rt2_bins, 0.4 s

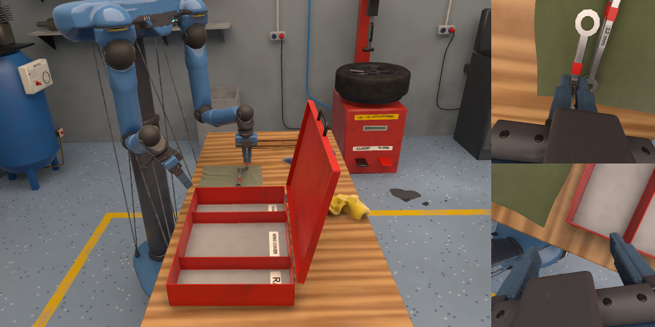R 343 -243 144, 21 39 -90, 88 -47 0, 94. L 395 126 75, 0 1 -100, -87 -49 0, 11. Base. Camera 1235 -1149 834, -49 74 -45, 84 54 -4

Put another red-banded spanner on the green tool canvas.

0 128 128 128 128 128 128 0 114 74 110 128 128 128 232 128 128 128
